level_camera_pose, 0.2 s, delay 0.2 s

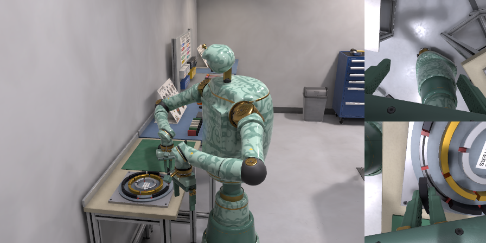R -100 877 1609, -1 100 0, -97 -1 -22, 12. L -14 781 1178, 0 100 0, -52 0 86, 110. Base. Camera 1804, -1 35 94, 100 3 0
R475719652499600500403499478012 L497695545500600500448500586110 B500500500

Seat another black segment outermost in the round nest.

R476721637499600500400499501000
